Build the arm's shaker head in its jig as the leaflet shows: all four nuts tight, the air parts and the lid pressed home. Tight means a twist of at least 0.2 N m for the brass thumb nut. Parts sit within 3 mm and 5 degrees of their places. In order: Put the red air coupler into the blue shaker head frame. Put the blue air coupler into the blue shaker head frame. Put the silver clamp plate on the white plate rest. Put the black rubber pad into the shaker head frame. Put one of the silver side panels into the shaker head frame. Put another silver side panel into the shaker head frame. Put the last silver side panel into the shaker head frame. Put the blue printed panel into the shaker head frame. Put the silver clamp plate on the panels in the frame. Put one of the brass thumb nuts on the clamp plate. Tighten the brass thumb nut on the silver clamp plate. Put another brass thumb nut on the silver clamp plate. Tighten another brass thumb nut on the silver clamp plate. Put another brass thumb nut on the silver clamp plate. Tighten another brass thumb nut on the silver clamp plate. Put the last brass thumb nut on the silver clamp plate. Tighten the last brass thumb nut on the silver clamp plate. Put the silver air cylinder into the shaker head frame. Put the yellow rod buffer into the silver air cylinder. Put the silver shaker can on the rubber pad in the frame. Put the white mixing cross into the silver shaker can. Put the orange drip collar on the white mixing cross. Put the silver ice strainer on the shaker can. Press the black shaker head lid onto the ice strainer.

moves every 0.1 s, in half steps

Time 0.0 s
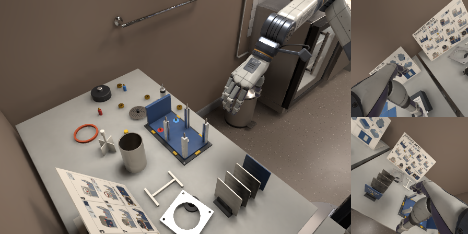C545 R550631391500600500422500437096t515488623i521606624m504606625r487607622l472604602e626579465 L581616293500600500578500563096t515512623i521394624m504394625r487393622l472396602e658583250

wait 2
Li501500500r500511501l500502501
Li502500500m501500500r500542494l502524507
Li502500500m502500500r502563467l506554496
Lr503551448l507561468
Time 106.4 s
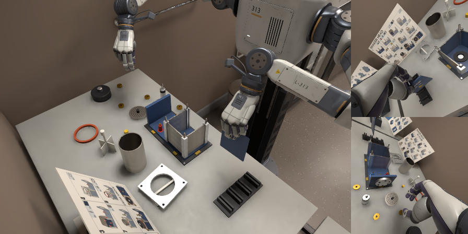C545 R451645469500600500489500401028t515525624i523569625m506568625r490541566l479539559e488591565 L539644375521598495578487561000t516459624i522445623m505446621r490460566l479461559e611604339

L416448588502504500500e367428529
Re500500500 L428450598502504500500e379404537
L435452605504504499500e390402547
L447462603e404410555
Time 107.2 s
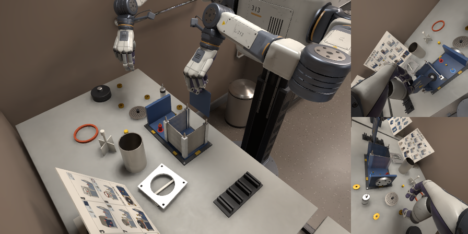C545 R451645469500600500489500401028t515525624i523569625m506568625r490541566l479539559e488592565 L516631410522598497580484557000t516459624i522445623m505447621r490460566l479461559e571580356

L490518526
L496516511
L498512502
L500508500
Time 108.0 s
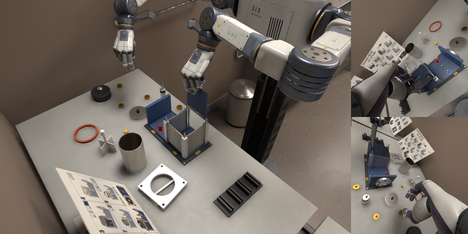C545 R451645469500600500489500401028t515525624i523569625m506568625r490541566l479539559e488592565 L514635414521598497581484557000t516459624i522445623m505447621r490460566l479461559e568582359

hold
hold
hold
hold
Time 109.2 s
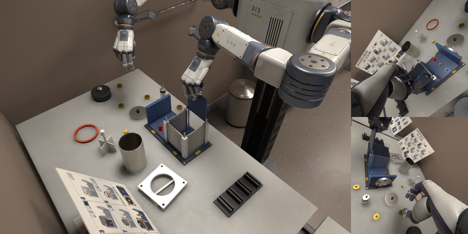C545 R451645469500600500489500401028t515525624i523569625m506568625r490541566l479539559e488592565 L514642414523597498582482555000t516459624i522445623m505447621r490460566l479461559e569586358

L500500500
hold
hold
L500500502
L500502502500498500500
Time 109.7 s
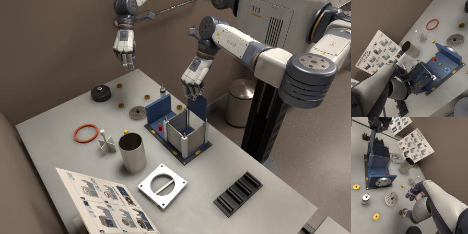C545 R451645469500600500489500401028t515525624i523569625m506568625r490541566l479539559e488592565 L514642414522597498582482555000t516459624i522445623m505447621r490460566l479461559e569587358

L500504502
L498506500
L500510500
L500512500
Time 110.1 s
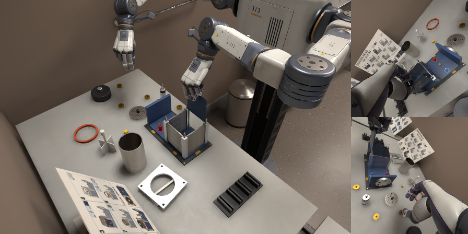C545 R451645469500600500489500401028t515525624i523569625m506568625r490541566l479539559e488592565 L514643414522597498581482555000t516459624i522445623m505447621r490460566l479461559e568587358

hold
hold
hold
L500518500
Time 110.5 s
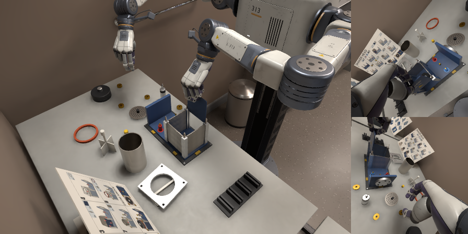C545 R451645469500600500489500401028t515525624i523569625m506568625r490541566l479539559e488592565 L514644414522597498581482555000t516459624i522445623m505447621r490460566l479461559e568588358

L500540500
L500560500e496530501
L500568498e496528503
L500572500e497536505
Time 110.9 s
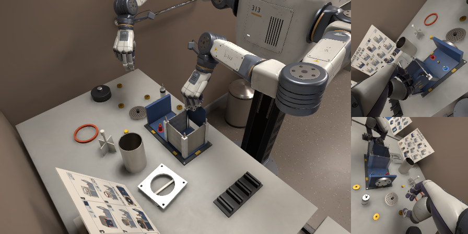C545 R451645469500600500489500401028t515525624i523569625m506568625r490541566l479539559e488591565 L514654414523597498581482555000t516459624i522445623m505447621r490460566l479461559e568593358

L500570500e497538505
L500558500
L500552500
L500534500
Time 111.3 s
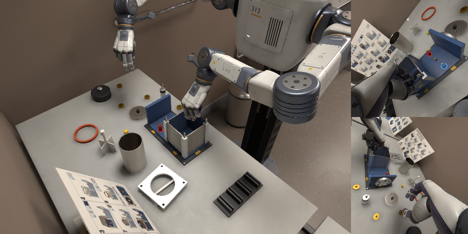C545 R451645469500600500489500401028t515525624i523569625m506568625r490541566l479539559e488592565 L514667414523597498581482555000t516459624i522445623m505447621r490460566l479461559e567600359

L500524500
L500510500
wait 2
Lt500495498i500502499m500502499
L500498500t500501500i500501500m500501500
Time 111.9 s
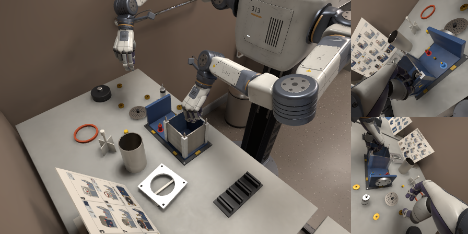C545 R451645469500600500489500401028t515525624i523569625m506568625r490541566l479539559e488592565 L514670414522597498581482555000t516459624i522445623m505447621r490460566l479461559e567602359

L500486500t500502500i500498500m500498500
L500472500t500504500i500496500m500496500
L500462500i500496500m500496500
L500464500t500506500m500497501
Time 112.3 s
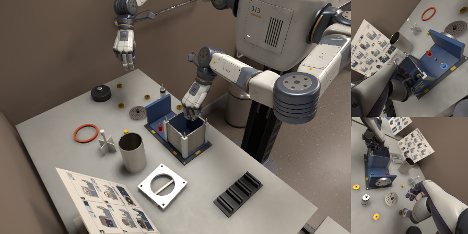C545 R451645469500600500489500401028t515525624i523569625m506568625r490541566l479539559e488592565 L514665414522597498581482555006t516463624i522441623m505443621r490460566l479461559e568600359

L500478500t499506500i501499501m501497502
Li501498501m501496503
Li501498502m501496503
Li501498501m501497502
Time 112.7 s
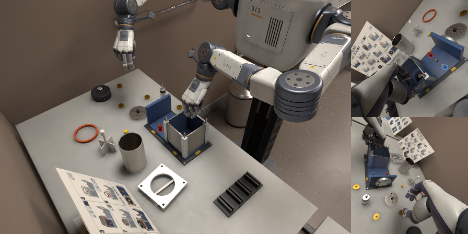C545 R451645469500600500489500401028t515525624i523569625m506568625r490541566l479539559e488592565 L514663414522597498581482555015t515469624i523439624m506439624r490460566l479461559e568598358

Li501498501
Lt500502501i501497501
Lt499511503i499487503m499506496
Lt500525502i498472502m499518477
Lt500535499i495465498m499518461
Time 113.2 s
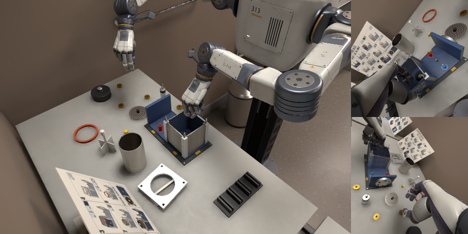C545 R451645469500600500489500401028t515525624i523569625m506568625r490541566l479539559e488592565 L514663414522597498581482555030t515480627i523424628m505446617r490460566l479461559e568598359

Lt500532497i495471496m501511461
Li494484496m501502474
Lt500509498m501500488
hold
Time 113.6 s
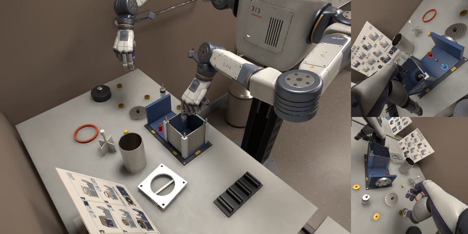C545 R451645469500600500489500401028t515525624i523569625m506568625r490541566l479539559e488592565 L514663414522597498581482555070t515510624i517396624m506457578r490460566l479461559e568598359

Li499499500m500499498
hold
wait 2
L495490495500504500500t500489502i500516501
L490482488500508502500t500489501i500517500
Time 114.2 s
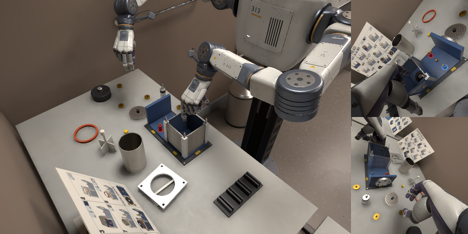C545 R451645469500600500489500401028t515525624i523569625m506568625r490541566l479539559e488592565 L514662414522597498582482555068t515510624i515398625m506456574r490460566l479461559e568598358

L479480473500518502500t500487500i500514496
L469484459501528504500t500490496i501513483e530480475
L453490441501538506500t500489490i501511484e539482469
L445498426503548508500t501488483i501510488e550490463
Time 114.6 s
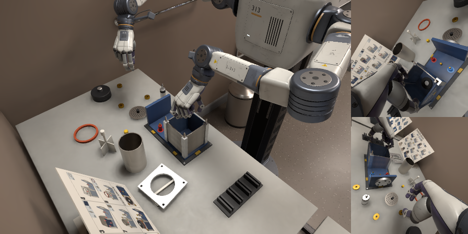C545 R451645469500600500489500401028t515525624i523569625m506568625r490541566l479539559e488591565 L506659404519598494592485535037t515491618i516422609m506456574r490460566l479461559e573594354

L440512409505556507500t501490486i501509497
L442524396506564509500t501489491i500505499
L451532391508566509500t500490497i500505500
L461534389508564509500t500498499m500500499e549516475
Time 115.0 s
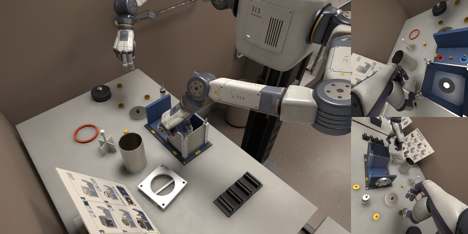C545 R451645469500600500489500401028t515525624i523569625m506568625r490541566l479539559e488592565 L495664384511599492599488492020t516478606i517430607m506456574r490460566l479461559e584597347

L474532395510558508500t500498500m500501500e534514484
L483530399507554507500e525530492
L492536404507550505500t500498500
L496548403507550503500i500501500
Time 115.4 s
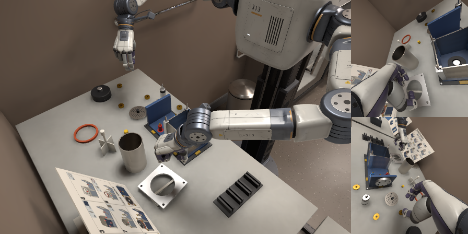C545 R451645469500600500489500401028t515525624i523569625m506568625r490541566l479539559e488591565 L492670364505600494590493457018t516477606i517431608m506457574r490460566l479461559e589603345

L499562411507548503500t501497499i501504499m500500498r500500498l500500499
L500570427507540503500t501499500i500499500m500499500r500500501l500500501
L501572449505528503500r500500501l500500501
L501568469500518502500m500500501
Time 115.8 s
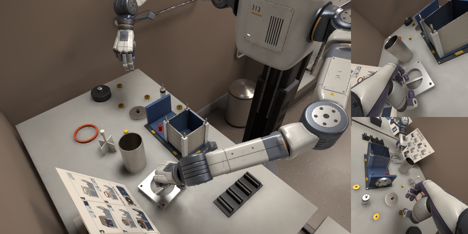C545 R451645468500600500489500401028t515525624i523569625m506568625r490541566l479539559e488591565 L492684351503600498577497436017t517476606i517431607m506456574r490460566l479461560e584616350

L501556484
L501542494498504500500
L500528498
L498514500
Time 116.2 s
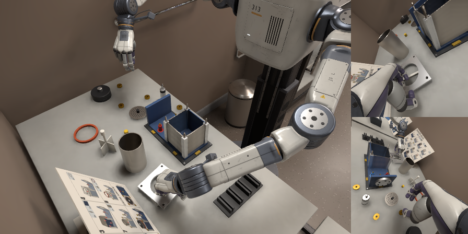C545 R451645469500600500489500401028t515525624i523569625m506568625r490541566l479539559e488591565 L492692350502600498575497433018t517476606i517430607m506457574r490460566l479461560e581621354

hold
hold
L502500500
hold
hold
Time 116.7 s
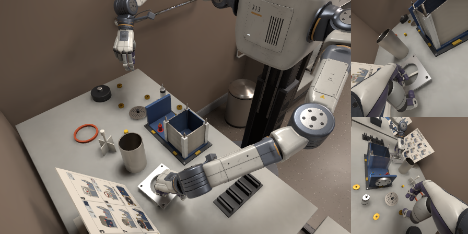C545 R451645469500600500489500401028t515525624i523569625m506568625r490541566l479539559e488591565 L492692349502600497575496434018t517476606i517430607m506457574r490460566l479461560e581621355

hold
L498516500
L498530498
L498534500
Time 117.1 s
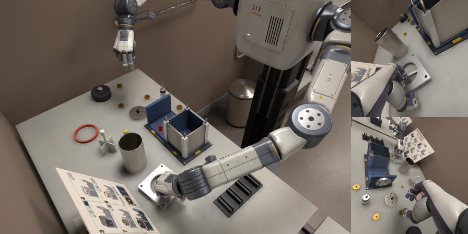C545 R451645469500600500489500401028t515525624i523569625m506568625r490541566l479539559e488591565 L492695349502600497575496434018t517476606i517430607m506457574r490460566l479461560e580623356

L498524500
L500514500
hold
hold
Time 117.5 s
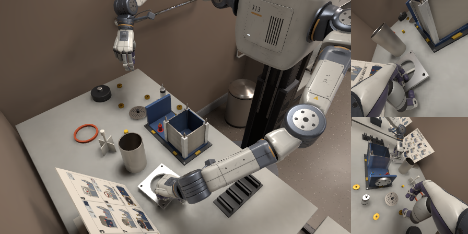C545 R451645469500600500489500401028t515525624i523569625m506568625r490541566l479539559e488591565 L491699349502600497575496434018t517476606i517430607m506457574r490460566l479461560e579624358

hold
Lt500495500i500505500
hold
hold
Li500505500
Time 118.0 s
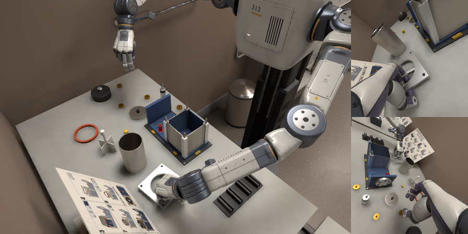C545 R451645469500600500489500401028t515525624i523569625m506568625r490541566l479539559e488591565 L491699349502600497575496434011t517471606i517434608m506457574r490460566l479461560e579624358

Lt500499500i501505500
Lt500498500i501505500
Lt500497500i501505500
Lt500497498i500504498r500500499l500500499
Lt501488494i502512493m500500498r500500497l500500498
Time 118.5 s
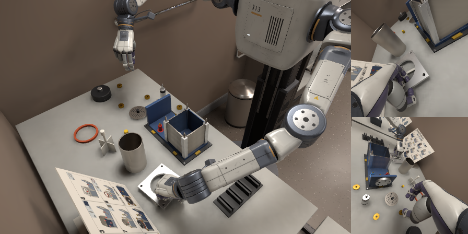C545 R451645469500600500489500401028t515525624i523569625m506568625r490541566l479539559e488591565 L491698349502600497575496434007t517470607i518439608m506457574r490460566l479461560e579624358

L500500500t503479488i504519486m500500497l500500497
Lt503477487i505521485m500500497r500500497l501500497
Lt503477487i505522486m500500497r500500497
Lm500500497r500500497l501499498
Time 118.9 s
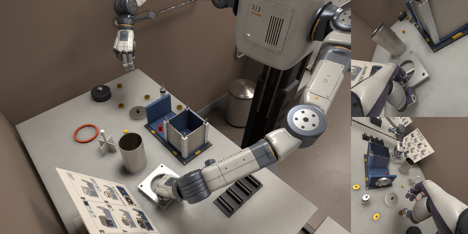C545 R451645469500600500489500401028t515525624i523569625m506568625r490541566l479539559e488591565 L491699349502600497575496434004t518468605i518441606m506457571r490460563l479461556e579624358

Lm500500497r500500497l500500498
Lm500500497r500500497l500500498
hold
Lm500500497r500499497l500499498
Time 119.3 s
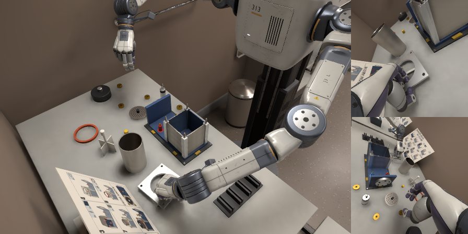C545 R451645469500600500489500401028t515525624i523569625m506568625r490541566l479539559e488591565 L491698349502600497575497434004t518467606i518440607m506457567r490460559l479460554e579624358

hold
hold
Lm500500498l502503502
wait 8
L500492500504500501500e505492493
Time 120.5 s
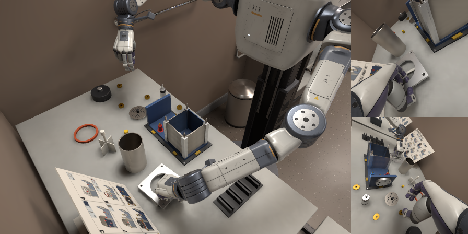C545 R451645469500600500489500401028t515525624i523569625m506568625r490541566l479539559e488591565 L491698349502600497575497434004t518467606i518440607m506457563r491459557l480462554e579624358

L500484500507500505500
L502478498507500507500
L502476498506500509500
L502476498505500507500
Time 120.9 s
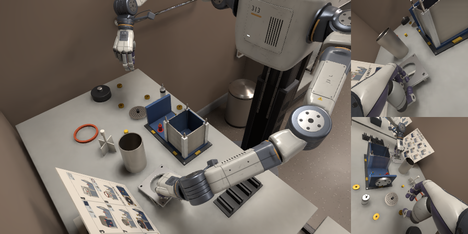C545 R451645469500600500489500401028t515525624i523569625m506568625r490541566l479539559e488591565 L491696349499600501575502433003t518466605i518439609m506457563r491459557l480462554e581623355

L502478498507500507500
hold
L500494500
hold
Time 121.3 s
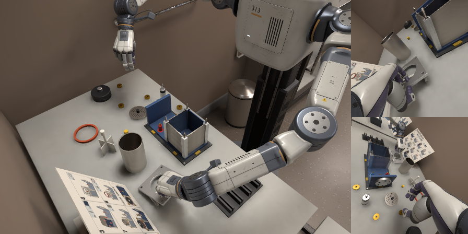C545 R451645469500600500489500401028t515525624i523569625m506568625r490541566l479539559e488591565 L491692349495600505574507434002t518464603i518438610m506457563r491459557l480462554e583623354

hold
hold
L500488500
L500474500
L500456502
